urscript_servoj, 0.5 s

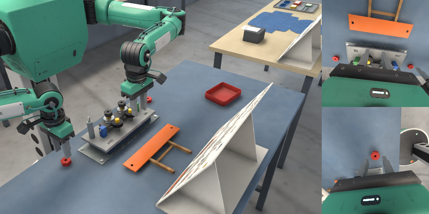R joints 83 62 -94 129 80 -85 -22, 439 -263 63, 1 -1 -100, -100 0 -1, 42. L joints 88 16 -86 94 88 -93 -104, 565 -16 138, 1 0 -100, -3 -100 0, 36. Torso joints 629. Base. Camera 1103 -624 713, -48 66 -57, 81 59 -1
servoj([1.4489, 1.0742, -1.6384, 2.2498, 1.3995, -1.4794, -0.3875]) # right
rq_move(157) # right
servoj([1.5390, 0.2796, -1.5080, 1.6365, 1.5288, -1.6261, -1.8167]) # left
rq_move(171) # left
set_torso([0.629])
set_base([0.000, 0.000, 0.0000])

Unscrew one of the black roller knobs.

servoj([1.4373, 1.0720, -1.6464, 2.2457, 1.3837, -1.4686, -0.3870]) # right
servoj([1.5206, 0.3507, -1.5085, 1.8846, 1.5291, -1.6279, -2.6171]) # left
set_torso([0.636])
